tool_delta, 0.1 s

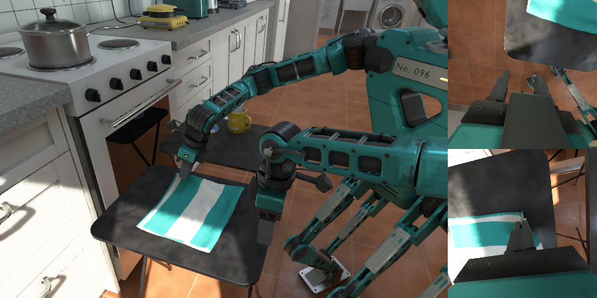R -113 529 695, -29 95 9, 33 1 95, 3. L 99 455 415, -1 100 0, 33 0 95, 52. Camera 1160, 1 53 85, 100 -1 0

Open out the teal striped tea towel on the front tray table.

R501500488500504500499 L500500500
